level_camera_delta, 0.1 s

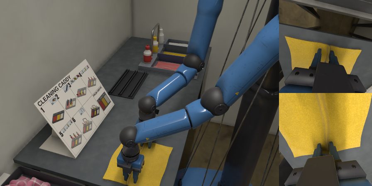R 31 872 875, -1 100 0, -95 -1 32, 27. L -33 872 687, 0 100 0, -95 0 32, 28. Base. Camera 1708, 0 56 83, 100 0 0

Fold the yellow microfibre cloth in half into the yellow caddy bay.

R500503500500500499497 L501504500500500500497 B500500500
